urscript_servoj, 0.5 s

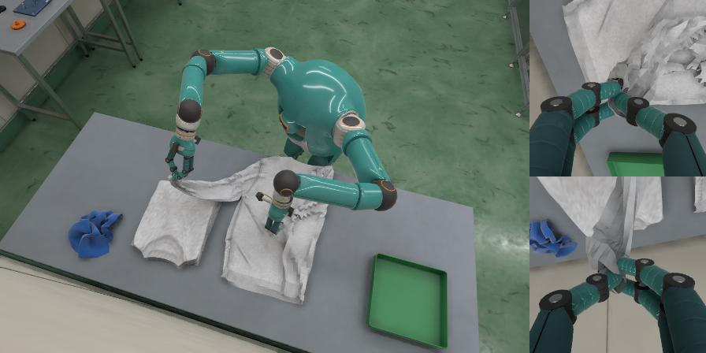R joints 133 43 -78 69 -92 73 127, 682 -5 323, 55 20 -81, -36 93 -1, 0, tips 0 -5 143, 12 6 146, -12 5 145. L joints 121 87 -71 100 -81 100 -119, 519 334 269, 18 9 -98, -92 -33 -20, 0, tips 0 4 142, 12 -6 145, -12 -7 145. Torso joints 404. Base. Camera 755 558 1218, -30 -36 -88, -78 62 1
servoj([2.3166, 0.7544, -1.3671, 1.2098, -1.6016, 1.2732, 2.2179]) # right
rq_move(255) # right
set_thumb([0.000, -0.005, 0.143]) # right
set_index([0.012, 0.006, 0.146]) # right
set_middle([-0.012, 0.005, 0.145]) # right
servoj([2.1059, 1.5144, -1.2439, 1.7444, -1.4148, 1.7476, -2.0765]) # left
rq_move(255) # left
set_thumb([0.000, 0.004, 0.142]) # left
set_index([0.012, -0.006, 0.145]) # left
set_middle([-0.012, -0.007, 0.145]) # left
set_torso([0.404])
set_base([0.000, 0.000, 0.0000])

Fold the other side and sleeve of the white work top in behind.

servoj([2.3122, 0.7536, -1.3682, 1.2111, -1.6025, 1.2697, 2.2192]) # right
set_thumb([0.000, 0.005, 0.138]) # right
set_index([0.012, -0.002, 0.142]) # right
set_middle([-0.012, -0.003, 0.141]) # right
servoj([1.9606, 1.4671, -1.2987, 1.6201, -1.5161, 1.5881, -2.1840]) # left
set_thumb([0.000, -0.003, 0.138]) # left
set_index([0.012, 0.001, 0.142]) # left
set_middle([-0.012, 0.001, 0.141]) # left
set_torso([0.406])
